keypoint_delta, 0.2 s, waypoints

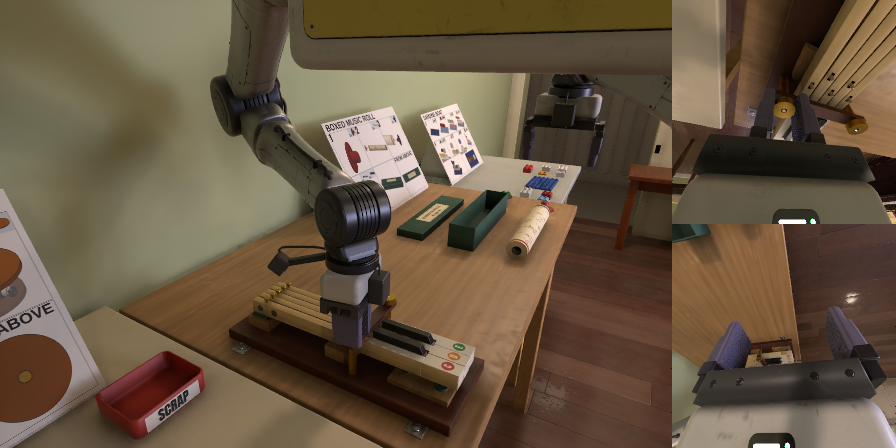R 397 184 777, 0 100 0, 84 0 -54, 94. L 17 364 511, 0 100 0, 38 0 92, 24. Camera 455, -1 37 93, 100 1 0

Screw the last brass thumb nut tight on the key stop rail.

R500500500 L500499500504499509496499491
